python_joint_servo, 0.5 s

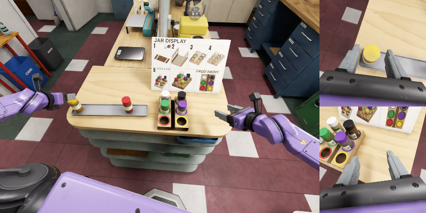R joints 65 72 100 124 48 36 14, 531 -157 153, 61 53 -59, 65 -76 0, 60. L joints 46 119 105 120 47 24 49, 425 573 137, 68 21 -71, 30 -95 0, 57. Torso joints 834. Base. Camera 121 19 660, 57 16 -81, 27 -96 0
right.servo_j([1.134, 1.253, 1.747, 2.167, 0.842, 0.626, 0.240])
right.gripper.move(0.060)
left.servo_j([0.810, 2.069, 1.832, 2.096, 0.828, 0.424, 0.847])
left.gripper.move(0.057)
torso.move(0.834)
base.move(0.000, 0.000, 0.000)

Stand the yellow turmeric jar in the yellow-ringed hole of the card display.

right.servo_j([1.133, 1.257, 1.747, 2.169, 0.843, 0.623, 0.240])
left.servo_j([0.897, 1.938, 1.684, 2.007, 0.620, 0.423, 0.979])
